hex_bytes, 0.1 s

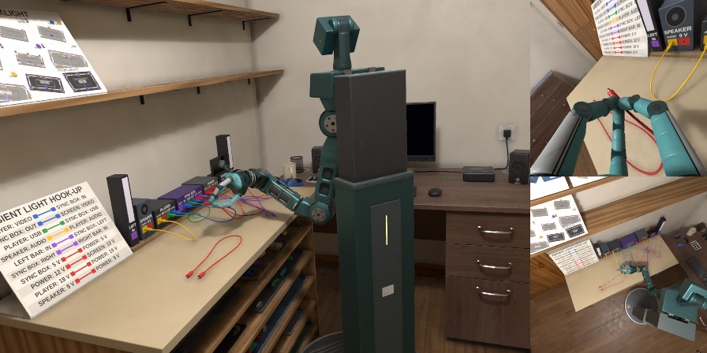R -227 455 1494, -75 37 -56, 2 84 54, 0, tips 0 -8 153, 7 4 149, -7 4 149. Base. Camera 1426, -2 25 97, 100 9 0

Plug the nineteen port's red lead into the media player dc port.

88880B7F78648E88C3FFF800800800800800800800800800800800800
